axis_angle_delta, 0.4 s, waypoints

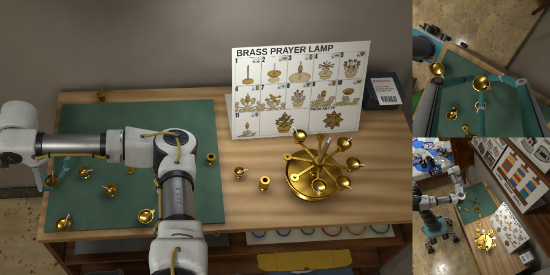R 491 144 66, 0 0 -100, 100 -1 0, 36, tips 0 -25 198, 21 12 199, -21 12 199. Base. Camera -124 -221 1183, 55 -6 -83, -7 -100 3

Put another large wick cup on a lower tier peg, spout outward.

position: 1.4 -15.2 2.7; rotation: -0.01 0.06 -1.00 2.4; gripper: 2.0; thumb: 0.0 0.5 -0.1; index: -0.8 -0.4 -0.2; middle: 0.7 -0.4 -0.2
base: 0.0 0.0 0.0
